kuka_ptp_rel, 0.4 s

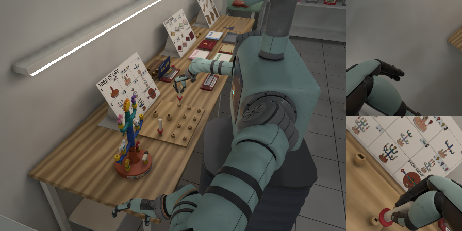R joints -20 45 21 87 70 -55 3, 286 -601 120, 0 0 -100, 97 -26 0, 9, tips 13 28 104, 17 48 106, 3 50 105. L joints 49 74 -106 135 -3 -88 145, 348 261 206, 42 0 -91, -91 0 -42, 81, tips 13 10 103, 18 -89 104, 3 -90 105. Torso joints 444. Base. Camera 178 705 925, 9 -80 -60, -99 -11 0

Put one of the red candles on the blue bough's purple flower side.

R: PTP_REL {A1 -0.77, A2 0.68, A3 0.14, A4 3.69, A5 -0.64, A6 -2.14, A7 3.80}
R: GRIP(0.0)
L: PTP_REL {A1 -0.01, A2 0.03, A3 -0.01, A4 0.00, A5 -0.05, A6 0.02, A7 0.02}
